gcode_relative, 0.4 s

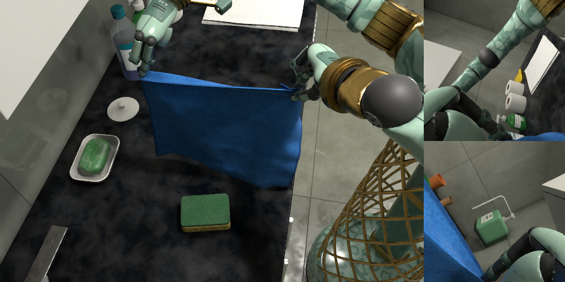R 520 -301 293, 50 2 -87, 71 57 42, 0, tips 12 27 105, 15 40 104, 5 37 53. L 346 -137 293, 22 -49 -85, 48 81 -34, 1, tips 14 -23 105, 18 -36 103, 6 -38 53. Camera 641 166 724, -26 -53 -81, -85 53 -7

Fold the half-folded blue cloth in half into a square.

T1 G91 G1 X12.5 Y3.9 Z27.2 A0.1 B-3.2 C-1.5 S0.0
T2 G91 G1 X5.7 Y6.7 Z27.4 A-1.6 B-2.7 C-5.5 S0.0
